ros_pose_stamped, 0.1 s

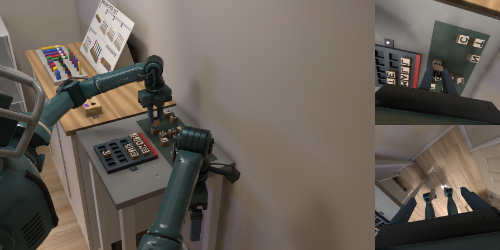R 478 -65 169, 0 0 -100, 0 -100 0, 110. L 439 498 68, 1 1 -100, 94 35 1, 23. Base. Camera 359 -667 837, 14 82 -56, 99 -14 3
right_pose: {position: {x: 0.4781, y: -0.0645, z: 0.1692}, orientation: {x: -1.000, y: 0.000, z: 0.000, w: 0.000}}
right_gripper: {position: 0.1100}
left_pose: {position: {x: 0.4388, y: 0.4982, z: 0.0681}, orientation: {x: 0.569, y: 0.823, z: 0.005, w: 0.003}}
left_gripper: {position: 0.0229}
base: {forward: 0.0000, left: 0.0000, turn_left: 0.000}

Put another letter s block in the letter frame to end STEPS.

right_pose: {position: {x: 0.4780, y: -0.0645, z: 0.1689}, orientation: {x: -1.000, y: 0.000, z: 0.000, w: 0.000}}
left_pose: {position: {x: 0.3885, y: 0.4749, z: 0.0709}, orientation: {x: 0.568, y: 0.823, z: 0.000, w: 0.002}}
left_gripper: {position: 0.0139}
base: {forward: -0.0001, left: 0.0000, turn_left: 0.000}
